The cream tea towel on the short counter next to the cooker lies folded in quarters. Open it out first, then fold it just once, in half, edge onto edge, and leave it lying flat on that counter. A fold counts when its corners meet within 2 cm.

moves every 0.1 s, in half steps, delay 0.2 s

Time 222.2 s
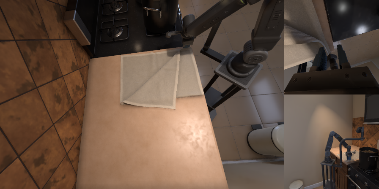C567 R545666400512597522494479598030

hold
R500500500
R498498496500500500506
R490484472
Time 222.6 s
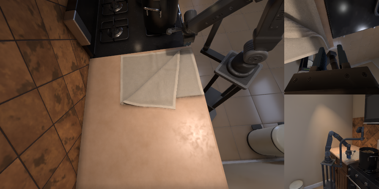C567 R546662399511597520494480598030

R481470444498500502500
R471468418498502504500
R466474401498506504500
R464480393496506504500
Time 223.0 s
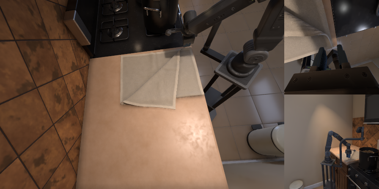C567 R544658393511597520494481598030

R464486389496506504500
R462492389496508504500
R462496389494508504500
R464498387494506504500
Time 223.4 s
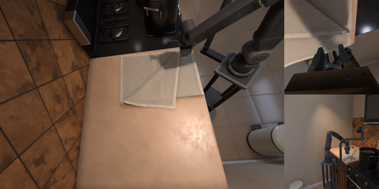C567 R536654371509598518498482598036

R464500387494506506500
R462504389494506506500
R460508389494506504500
R462512389496506504500
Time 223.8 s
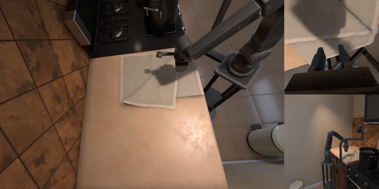C567 R529653348506599515504485599036

R462514389496508504500
R462518389494508504500
R464522393494506504500
R469526411496504504500
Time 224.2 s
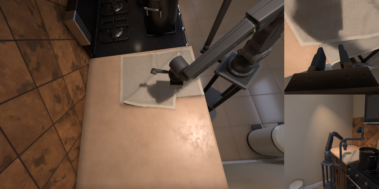C567 R521655324504599512509488599036

R475524436496504504500
R485514466
R494506488
hold
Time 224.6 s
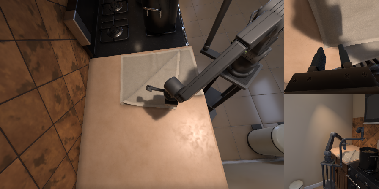C567 R515659306502600509513491599036

hold
R502518498
R506536494500502500500
R508550492
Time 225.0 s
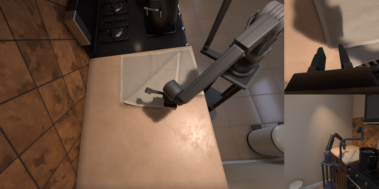C567 R514660304501600508513492599036

R508552492500502500500
R506546494
R502534498
R500522502
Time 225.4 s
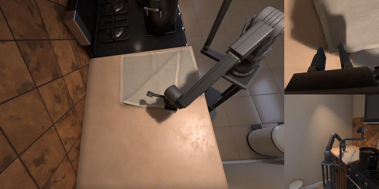C567 R515669303502600508514492599036

R500512508
R502504514
R504500520
R504500518
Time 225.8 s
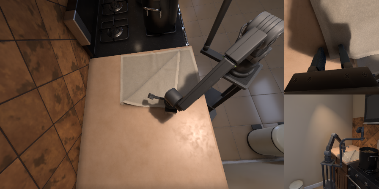C567 R516675303502600508515492599036

R502500514500500500464
R500498510
R500496506
hold
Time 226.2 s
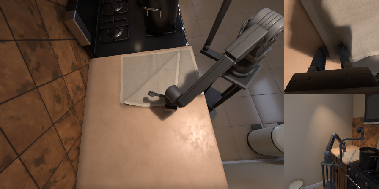C567 R516675306502600508515492599036

R500498498
R500500496
R500500496
R500500496
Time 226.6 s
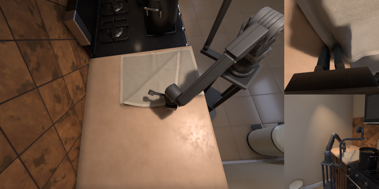C567 R516674307502600508515492599010

R500500496
R500500496
R498498496
R498496498
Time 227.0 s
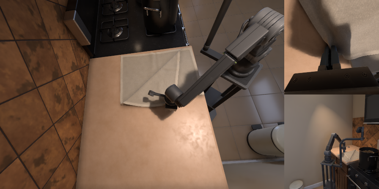C567 R516674306502600508515492599003

R498492502
R496484508
R490472512
R486454518
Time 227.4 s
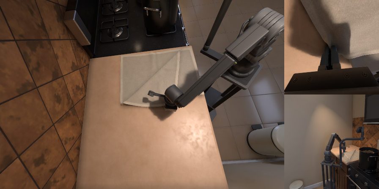C567 R516673306502600508515492599003

R484444522
R488460516
hold
hold
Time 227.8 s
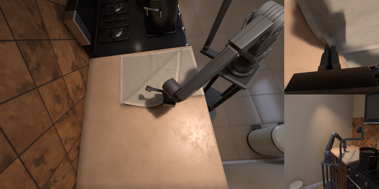C567 R513664309501600508515492599003

hold
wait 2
R490478516498486500500
R477456536498468498500
R465436555498454498500
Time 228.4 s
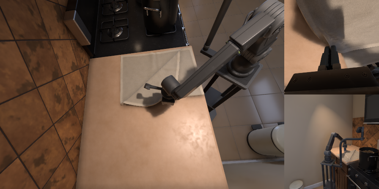C567 R513663310502600508515492599003

R455432567498444496500
R447432577496438496500
R445440583496436496500
R441448585498436498500
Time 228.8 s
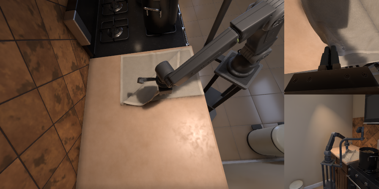C567 R506651320501600506484494599003

R437454587498436498500
R433464589498436498500
R431476589498436500500
R429490589498436502500
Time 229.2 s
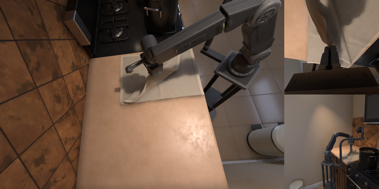C567 R493639338501600504442497581003

R427502589498436502500
R425516587500434504500
R425528583502434508500
R425540579504436512500
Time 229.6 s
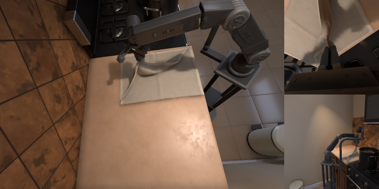C567 R478636357500600502412499547003

R427550575506440514500
R429562569506458518500
R435570559506476522500
R449566545504490520500
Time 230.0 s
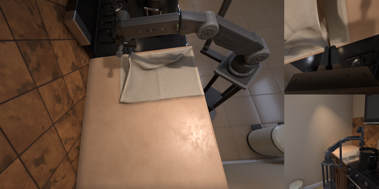C567 R462644374492600502400492503003

R466554529504498514500
R480530514502500508500
R492510504
hold
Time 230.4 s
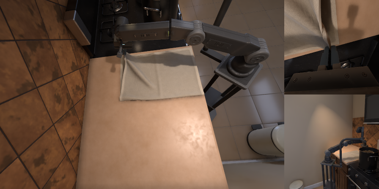C567 R452658384479598504402480493003

hold
hold
hold
R494518502500500502500
R488538506500500504500
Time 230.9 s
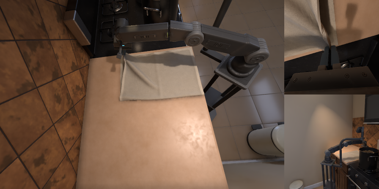C567 R451659385478598504403479493003

R486548508502498506500
R486546508502498506500
R488538508
R490530506500500504500
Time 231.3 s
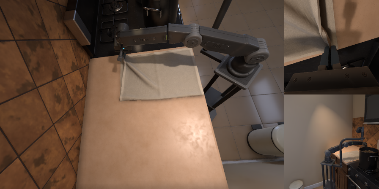C567 R449666386476597504403476492003

R494516502
R496506500500500502527
R498500500
R498496500500500502500
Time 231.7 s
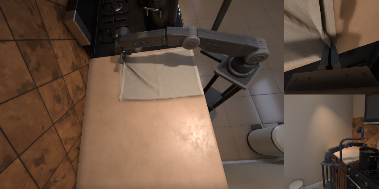C567 R447672387474596504404474492003

R494492500502500504500
R492490500502500504500
R490492498502500506500
R488494500500500508500
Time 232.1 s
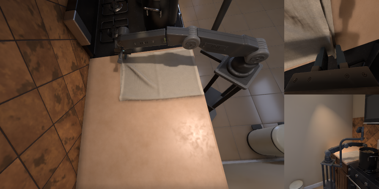C567 R446671387472596505404472492028

R482494498502500510500
R478494500502500514500
R484488498502500510500
R494478500500500506500
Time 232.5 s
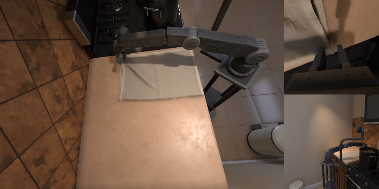C567 R443669387466594506406467492030

R500464500
R504456502500500502500
R504468500
R502488500
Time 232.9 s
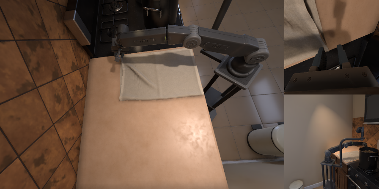C567 R442663387462592506408462492030

hold
hold
R512490490500500494540
R522476480498500488540
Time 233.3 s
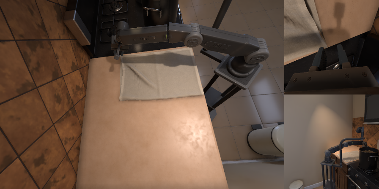C567 R442661387462592506408462492030

R530464472496500484540
R536462471496500484540
R539460469496500484540
R539462469496500484540
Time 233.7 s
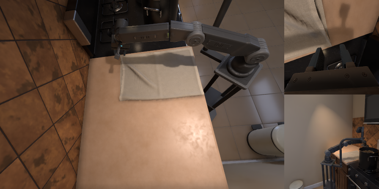C567 R447655383470595505405470492046

R532468475496500484534
R524476480496500486500
R512486490498500490500
R504496496
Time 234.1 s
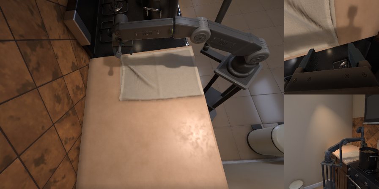C567 R454648377481598502402481493082

hold
hold
hold
hold
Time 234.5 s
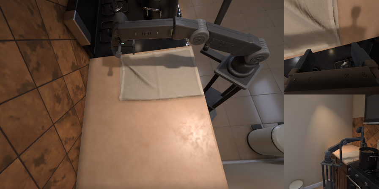C567 R455647376484599502402484493094

hold
hold
hold
hold
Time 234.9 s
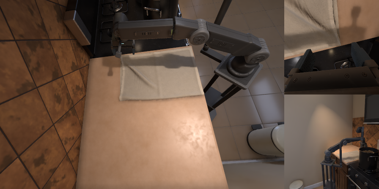C567 R455647376484599502402484493094

hold
hold
hold
hold
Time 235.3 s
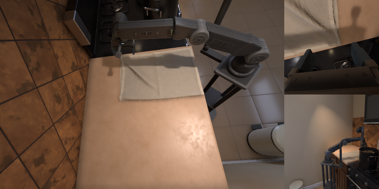C567 R455647376484599502402484493094

done
